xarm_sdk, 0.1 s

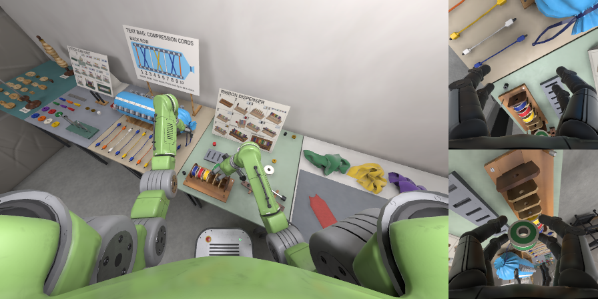R 418 22 134, 15 45 -88, -74 64 20, 51, tips 18 -33 147, 18 33 147, -18 34 147, -18 -34 147. L 585 244 169, 7 5 -100, 60 -80 0, 110, tips 18 63 147, 18 -63 147, -18 -62 147, -18 63 147. Base. Head 0 57. Camera 103 1 821, 54 0 -84, 0 -100 0
right.set_servo_cartesian([418.2, 21.6, 134.0, 167.5, 25.4, -136.0])
right.set_gripper_position(343)
right.move_thumb(18.4, -33.4, 146.5)
right.move_index(18.4, 33.4, 146.8)
right.move_middle(-18.4, 33.8, 146.7)
right.move_ring(-18.4, -34.1, 146.8)
left.set_servo_cartesian([585.3, 244.3, 169.4, -179.9, -5.1, 37.1])
left.set_gripper_position(741)
left.move_thumb(18.3, 63.2, 146.9)
left.move_index(18.4, -62.7, 146.8)
left.move_middle(-18.4, -62.2, 146.9)
left.move_ring(-18.4, 63.0, 147.1)
base.move(0.0, 0.0, 0.0)
head.move(0.1, 57.2)

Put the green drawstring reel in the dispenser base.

right.set_servo_cartesian([412.7, 31.9, 135.1, 172.9, 25.7, -126.4])
right.set_gripper_position(341)
right.move_thumb(18.4, -33.6, 146.5)
right.move_index(18.4, 33.0, 146.2)
right.move_middle(-18.4, 24.1, 144.8)
right.move_ring(-18.4, -23.6, 145.1)
left.set_servo_cartesian([585.3, 244.1, 169.4, -179.9, -5.1, 37.1])
left.set_gripper_position(743)
left.move_index(18.4, -62.9, 146.7)
left.move_middle(-18.4, -61.7, 146.8)
left.move_ring(-18.4, 63.3, 147.0)
base.move(0.0, -0.1, 0.0)
head.move(-0.1, 57.2)
